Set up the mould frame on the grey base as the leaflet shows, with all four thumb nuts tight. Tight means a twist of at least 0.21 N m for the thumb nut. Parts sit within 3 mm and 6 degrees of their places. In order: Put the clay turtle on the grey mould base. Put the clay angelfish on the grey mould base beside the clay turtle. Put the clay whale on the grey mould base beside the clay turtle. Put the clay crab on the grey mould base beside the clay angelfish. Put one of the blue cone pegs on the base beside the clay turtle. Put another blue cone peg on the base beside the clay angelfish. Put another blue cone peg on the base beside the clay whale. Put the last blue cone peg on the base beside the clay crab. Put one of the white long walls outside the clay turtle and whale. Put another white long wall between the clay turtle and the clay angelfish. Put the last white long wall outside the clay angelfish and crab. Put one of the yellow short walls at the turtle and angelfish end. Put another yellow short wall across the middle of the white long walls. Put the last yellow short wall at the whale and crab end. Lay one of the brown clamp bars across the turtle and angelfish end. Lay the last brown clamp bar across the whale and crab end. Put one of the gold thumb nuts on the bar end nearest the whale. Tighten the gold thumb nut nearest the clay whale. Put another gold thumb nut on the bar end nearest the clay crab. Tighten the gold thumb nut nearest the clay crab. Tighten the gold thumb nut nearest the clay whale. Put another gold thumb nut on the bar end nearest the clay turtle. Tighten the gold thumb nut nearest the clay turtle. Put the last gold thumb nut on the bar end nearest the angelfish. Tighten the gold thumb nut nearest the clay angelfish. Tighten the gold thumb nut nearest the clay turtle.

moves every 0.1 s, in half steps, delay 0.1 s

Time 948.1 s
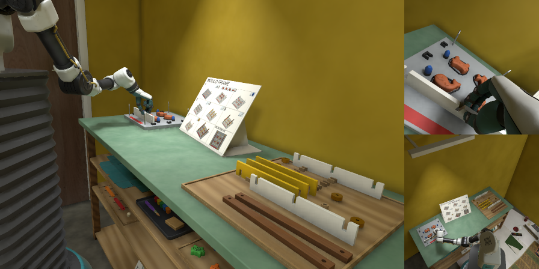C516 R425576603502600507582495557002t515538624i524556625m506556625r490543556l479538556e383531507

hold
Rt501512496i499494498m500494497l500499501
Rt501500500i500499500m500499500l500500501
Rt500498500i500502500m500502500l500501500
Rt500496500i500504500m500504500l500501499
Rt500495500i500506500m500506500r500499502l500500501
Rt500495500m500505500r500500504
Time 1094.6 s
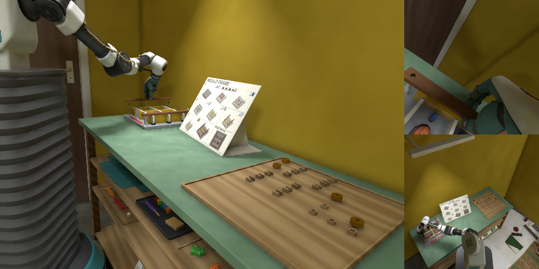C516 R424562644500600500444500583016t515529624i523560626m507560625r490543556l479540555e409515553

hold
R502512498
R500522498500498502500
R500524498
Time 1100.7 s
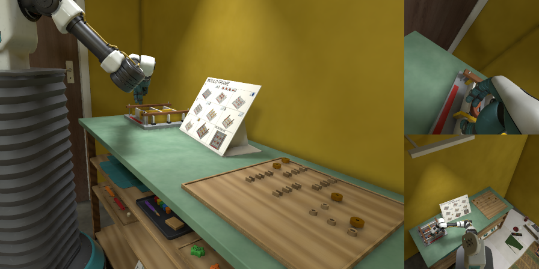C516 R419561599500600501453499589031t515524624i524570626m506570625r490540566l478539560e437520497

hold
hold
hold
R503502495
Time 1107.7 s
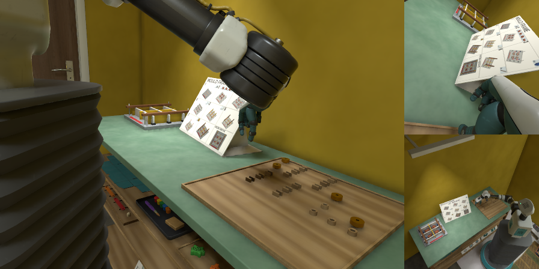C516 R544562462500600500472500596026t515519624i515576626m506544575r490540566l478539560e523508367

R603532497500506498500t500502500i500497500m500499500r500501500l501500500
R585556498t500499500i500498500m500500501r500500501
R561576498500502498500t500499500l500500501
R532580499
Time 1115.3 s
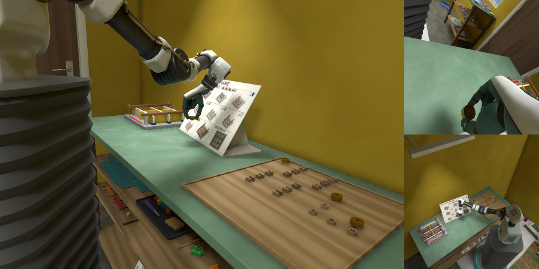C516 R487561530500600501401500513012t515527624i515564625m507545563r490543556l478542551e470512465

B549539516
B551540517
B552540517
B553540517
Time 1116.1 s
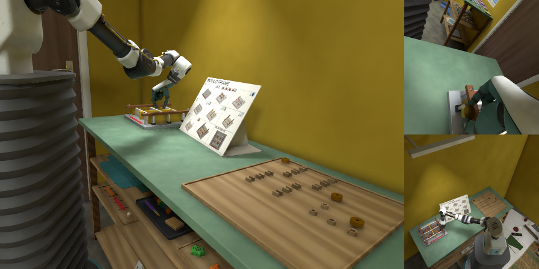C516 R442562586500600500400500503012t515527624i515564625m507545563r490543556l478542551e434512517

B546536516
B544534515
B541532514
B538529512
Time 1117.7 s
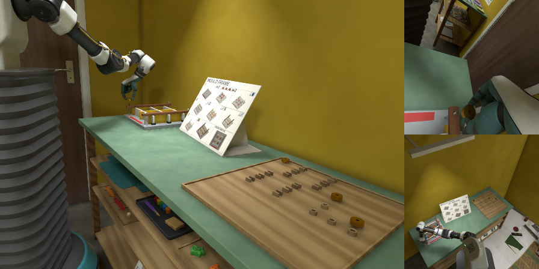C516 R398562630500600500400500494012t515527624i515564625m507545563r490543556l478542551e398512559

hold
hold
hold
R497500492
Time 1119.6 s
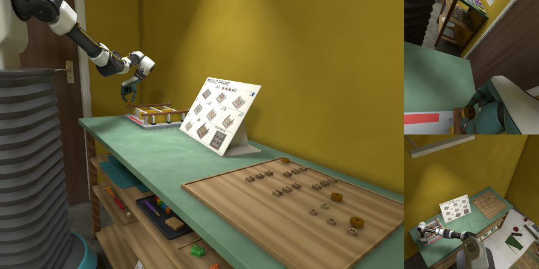C516 R398565627500600500400500493012t515527624i515564625m507545563r490543556l478542551e399514557

R503518495
R502516498
hold
hold
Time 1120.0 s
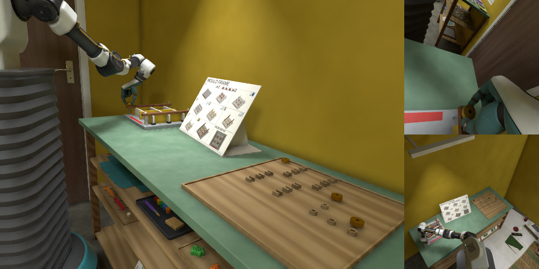C516 R399567627500600500400500493011t515528624i515564625m507545563r490543556l478542551e398514557

R501502496
hold
hold
R502502498500520500500t504528489i505474489
R504502497500542500500t504530488i505472488
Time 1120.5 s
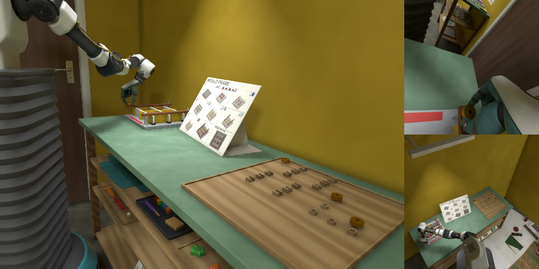C516 R398567627500600500400500494011t515528624i515564625m507545563r490543556l478542551e399515556

R503504495500572500500t504532488i505471488
R503504495500596500500t504531488
R503502495500608502500
R501502496502608502500
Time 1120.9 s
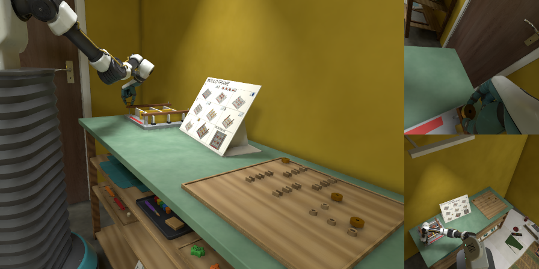C516 R399567627501600499410501544010t512529624i518564626m507545563r490543556l478542551e408525539

R501504496502608500500t509530488i502470487
R501504496502608500500
R502504498502608500500
R502504498500610500500t510530488
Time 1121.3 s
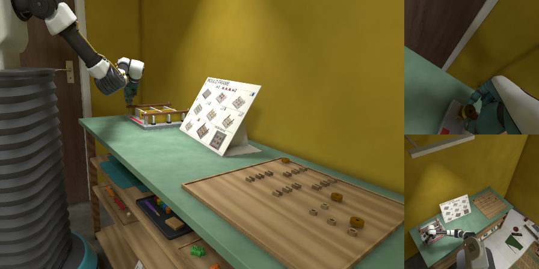C516 R399567627500600500463500593010t512529624i518564626m507545563r490543556l478542551e404534525

R501504496500612500500
R501504496500614500500
R499504496500618498500
R499504496498620498500
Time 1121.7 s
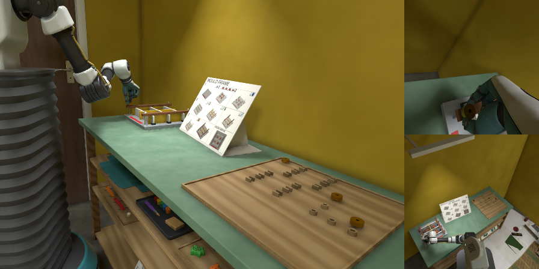C516 R399568627499600501547500588010t515529624i518564626m507545563r490543556l478542551e385541526

R500504498498618498500t509530488
R500504498498618500500
R500504498498618498500
R498504498498618498500
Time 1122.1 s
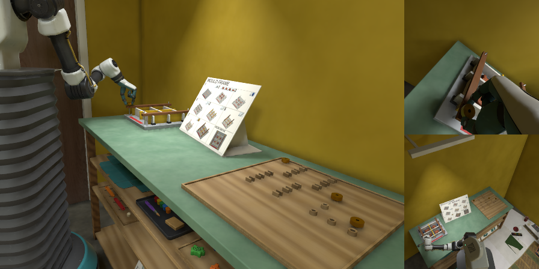C516 R399568627499600501593500537010t517529624i518564626m507545563r490543556l478542551e370537540

R498504500498618498500
R500504500500618500500
R500504500500610500500
R502504498500594500500
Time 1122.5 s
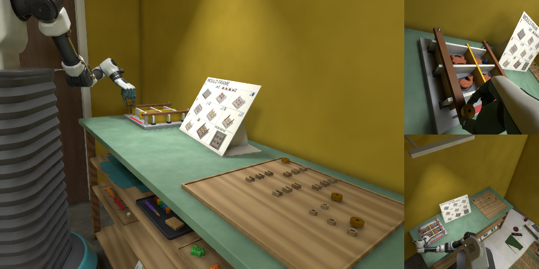C516 R399568627501600501587500451010t517529624i518564626m507545563r490543556l478542551e366523558

R502504500498580502500
R502504498498566502500
R502502498500542502500i503470487
hold
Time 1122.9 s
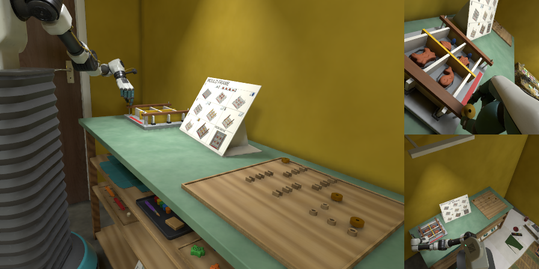C516 R399568627501600500559499419010t517529624i517565626m507545563r490543556l478542551e368508570

R501502496500504502500
Rt505530488
hold
Rt502528489i505472489
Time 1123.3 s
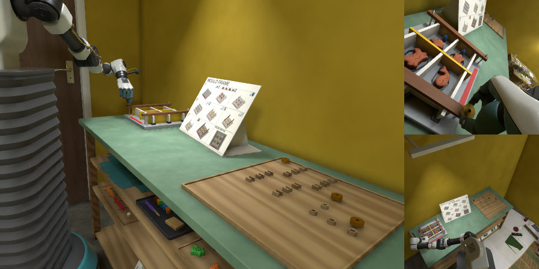C516 R398568627500600500556500417010t520529624i515564626m507545563r490543556l478542551e368507570

R502504498500496500500t501514496i502486496
R502504498500492500500t500499500i501500500
R502502498500484500500t500497500i500502500
R503504495500472502500t500495500i500503500
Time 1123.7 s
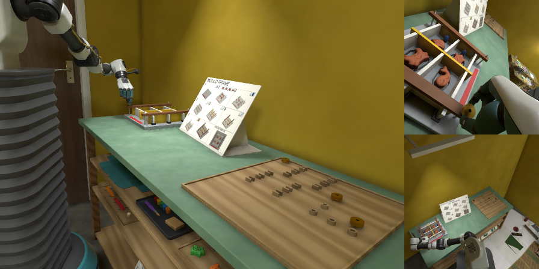C516 R399568627501600500560499420013t519528624i515568626m507545563r490543556l478542551e368509569

R501502496500450502500t499493500i500505499m500499503r500498502l500499502
R501500494500426500500t497495500m500499506r500499504l501497503
R499500494500408500500i500502500m500500506r500497504l501498505
R501502496500396500500t497500500m500500506r500499505l500499503
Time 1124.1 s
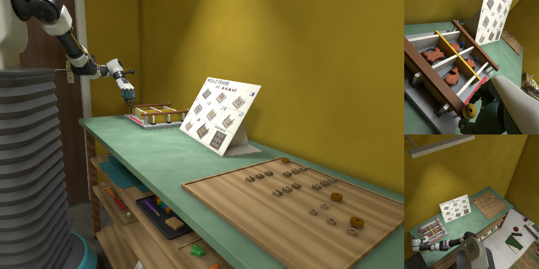C516 R398568627500600500589500454021t517522624i515572625m507544568r490541559l479539554e366523558

R504502497502388500500m500500505r500500504l500500502
R504500497502386500500m500500502r500500504l500500502
R503500495500386500500m500500502r500499503
R504500497500386500500r500500502l501500502
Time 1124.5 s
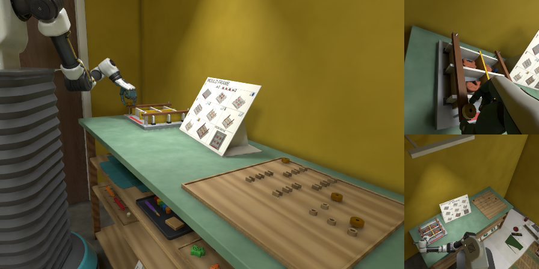C516 R398568627500600500595500530020t515522624i515572626m507544572r490540564l478539557e370537540

R502502498500386500500r500500502
R504502497502386500500m499500501l501500502
R504502497502386500500
R504502499500386502500m500500501l500500501
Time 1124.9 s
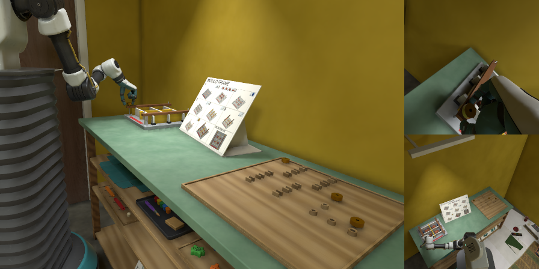C516 R399568627501600500555500583020t515522624i515572626m506544574r490540566l479539559e384541527

R502500500500386502500
R504500497500386502500
R504500497501386504500
R504502499499388504500
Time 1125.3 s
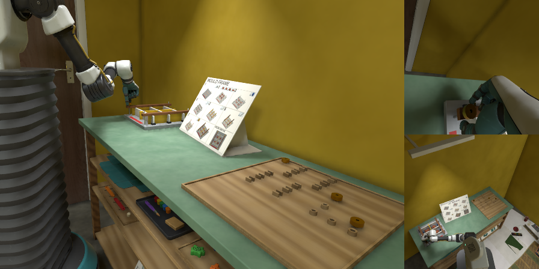C516 R398568627502600500480500598020t515522624i515572626m506543574r490540566l479539560e404534525

R504500499499390504500
R504500499498390502500
R504500499498392502500
R502500500498392502500
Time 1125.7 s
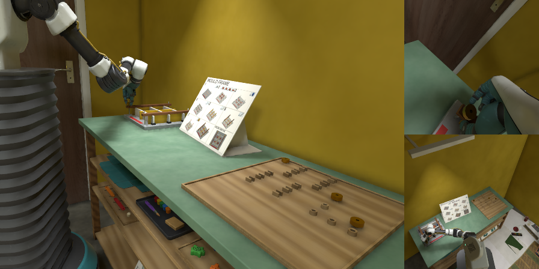C516 R399568627501600500413501550020t515522624i515572626m507543574r490540566l479539560e407525539

R502498498498398502500
R499496496498426502500
R499498496498464502500
hold
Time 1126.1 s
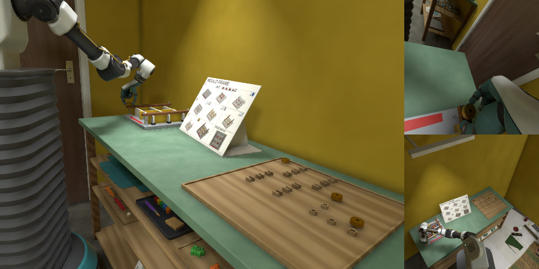C516 R398568627500600500400500501020t515522624i515572626m507543574r490540566l479539560e400516555

hold
hold
R502498498500502500500t500504501i500494500
R502498498500504500500
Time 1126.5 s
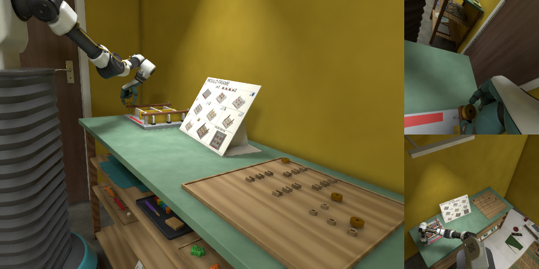C516 R399568627500600500400500501020t515522624i515572626m507543574r490540566l479539560e400516555

R503498495500506500500t499504500i500493499
R503498495500508500500t499506500i500493500
R503498495500516500500i500499500
R502498498500528500500t501506498i501493498r500500499
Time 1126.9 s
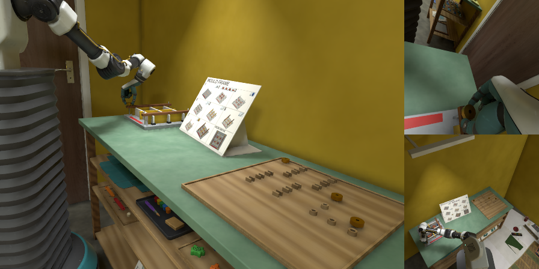C516 R399567627500600500400500505013t515527625i515566626m507543574r490540566l479539560e401518553

R504502497500558500500t502517494i503482493m500500497r500500497l500500498
R504502497502588500500t504527489i505472488l501500497
R503500495502604502500t504530488i505470487m500500497r500500497
R503498495502606502500m500500497r500500497l501501497
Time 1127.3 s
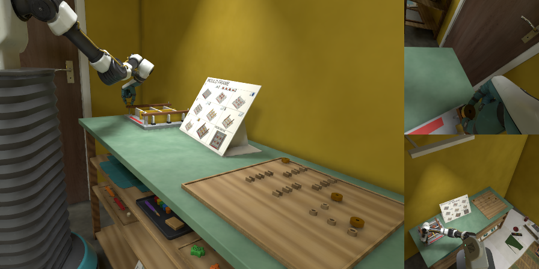C516 R399567627501600500412501548010t514529624i516565625m507544572r490540564l479539557e408526537

R502500498500608502500t506528489i504470487m500500497r500500497
R502500498500610500500m500500497r500500497l500500498
R502500498502612500500t509528489m500500497r500500497l500500498
R502500498502614498500
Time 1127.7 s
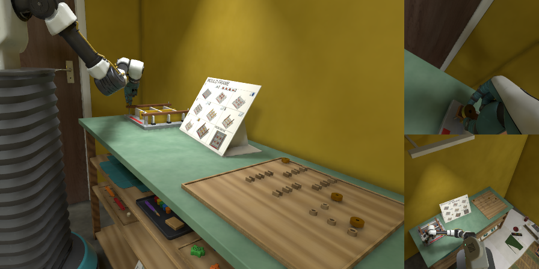C516 R399567627499600500477500597010t514529624i516565625m507544567r490540560l479540554e404534525

R504500497500616498500m500500497r500501497l500501498
R502500498500618498500
R501500496500618498500t504528489i505471488m500500497l500501498
R501500496500618498500m500501498r499501499
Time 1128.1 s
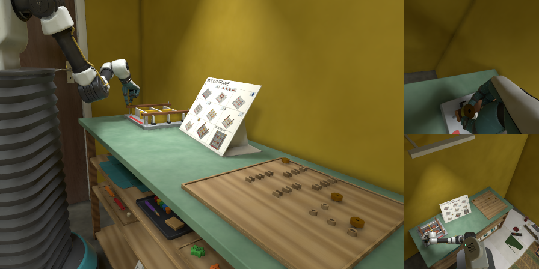C516 R399567627499600500544500590010t517529624i515565625m507544565r490541557l479541552e383541527

R502500498498618498500
R502500498498616498500
R502500498498616498500r500502499l500501500
R502500498498616498500
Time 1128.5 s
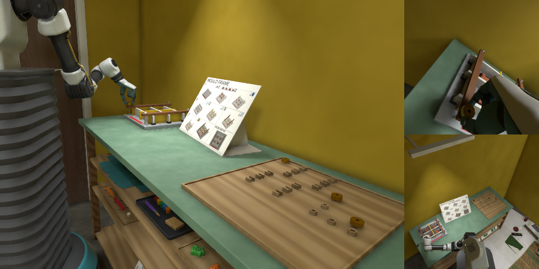C516 R399567627499600501595501531010t517529624i515565625m507545563r490542556l478541551e369536541

R502500498498616498500
R502500498500616500500
R502500498500606500500
R504500497500590500500
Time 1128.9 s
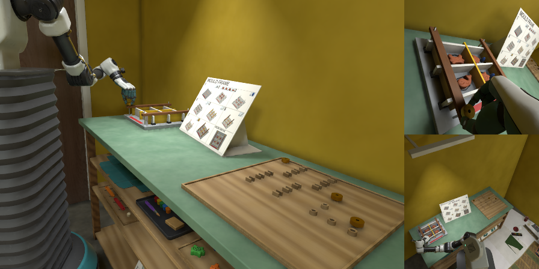C516 R399567627500600501585500447010t517529624i515565625m507545563r490543556l478542551e367521560

R504500497498578500500
R503500495498560502500
R501500496500532502500
Rt503528489i506470487
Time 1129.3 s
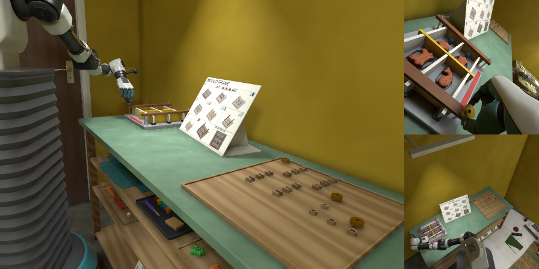C516 R399567627501600500556499417010t516529624i515565625m507545563r490543556l478542551e368507570

hold
hold
R503500495500496500500t501515496i503484495
R503500495500490500500t501500500i500500501
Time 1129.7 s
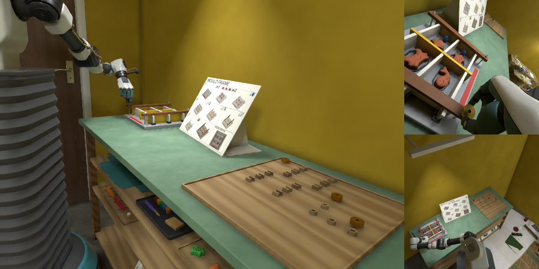C516 R399567627501600500557500418010t516529624i515565625m507545563r490543556l478542551e368508570

R501500496500478500500t500498500i500502500
R501502496500464502500t500496500i500504500
R501502496500440502500t499494500i500505499m500500502r500499502l500499501
R501502496500420500500i500505499m500500506r500497503l501498505
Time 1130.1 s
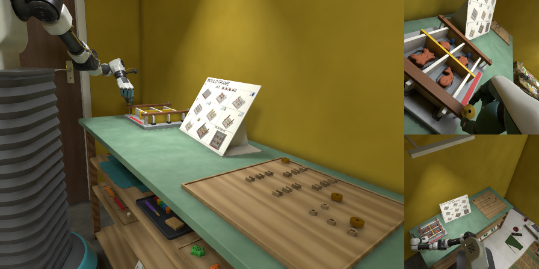C516 R399567627500600500575500434017t516525624i515570625m507545563r490543556l478542551e367516564

R501502494500404500500i500502500r500499505l500499503
R501502496500392500500t500499500m499500506r500499503l501499505
R503500495500386500500m499499505r500500502l501499504
R501502496502382500500m500499504r500500502
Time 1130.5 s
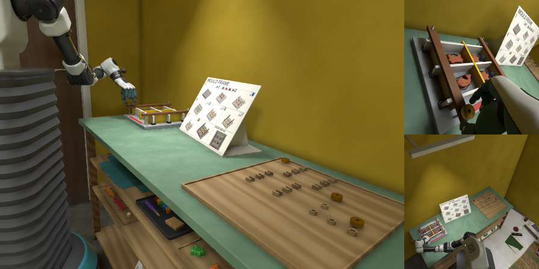C516 R399567627500600500599500489021t515522624i515572625m506544570r490541561l478540556e367532547

R504502497502380500500m500500503r500500502l500500502
R504502497500382500500m500500502r500500502
R504500497500380500500t500501500r500500502l500500501
R502502498502382502500r500500502
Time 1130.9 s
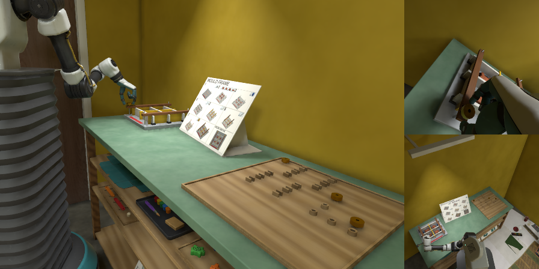C516 R399567627500600499569500572021t515522624i515572625m506543574r490541564l478540559e378541531

R502502498502382502500r500500502
R504502499500384502500
R504500499500388502500
R504500499500390502500
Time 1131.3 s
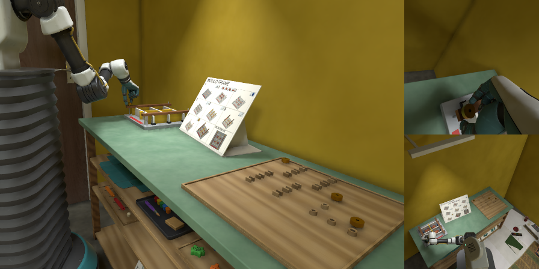C516 R399567627501600500506500600020t515523624i515572625m506543574r490541565l478539559e398537524

R504502497498392502500
R504500499499392504500
R504500499499392504500
R504500499499392504500
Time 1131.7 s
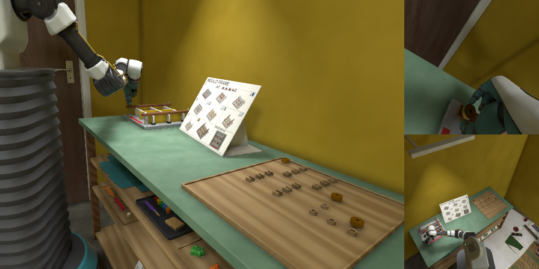C516 R399567627501600500436501577020t515523624i515572625m506543574r490541565l478539559e409528532

R504500497498392502500
R502500498498398502500
R500498498498406502500
R500498498498418502500
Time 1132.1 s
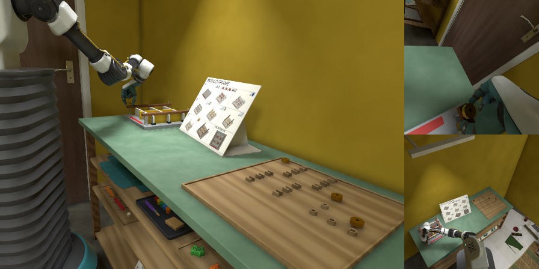C516 R399568627501600500401501517020t515523624i515572625m506543574r490541565l478539559e402518552

R499498496498448502500
R499498494498478500500
hold
hold
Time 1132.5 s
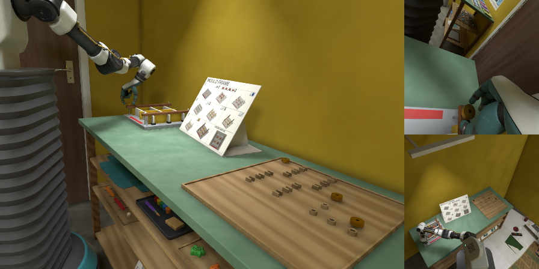C516 R399567627500600500401500486020t515523624i515572625m506543574r490541565l478539559e397512560

hold
R502500498500502500500t500504500i500495500
R502500498500504500500
R501502496500506500500t500504500i500494500
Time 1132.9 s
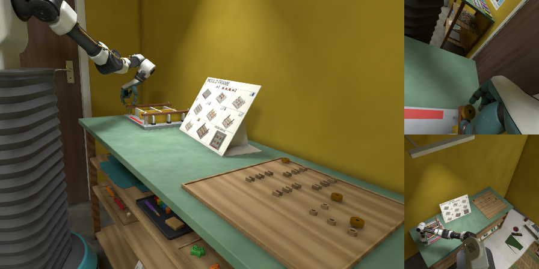C516 R399567627500600500401500487015t515525624i515569626m506543574r490541565l478539559e397512560

R501502496500508500500t499504500i500494500
R501502496500514500500i500494500
R502500498500528500500t501505499i501494498
R504502497502556500500t502516495i503483494m500500498r500500498l501500498
